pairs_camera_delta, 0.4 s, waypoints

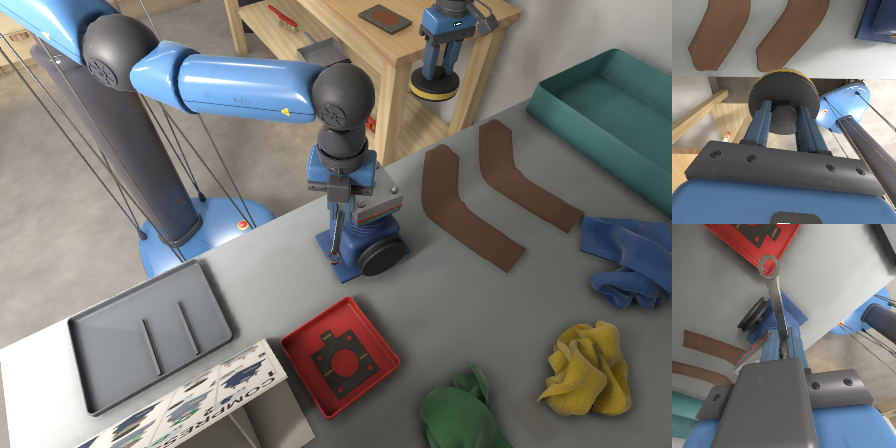R 9 -23 640, 0 57 82, -99 -10 7, 13. L 214 -325 811, 0 57 82, -93 31 -22, 36. Base. Camera 1589, 0 -57 -82

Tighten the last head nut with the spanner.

R: position x=-7 y=-5 z=+3 rotation rx=+0.0 ry=+2.6 rz=+3.6 grip=-13 | L: position x=+0 y=+0 z=+0 grip=-36 | base forward=+0 left=+0 turn_left=+0.0
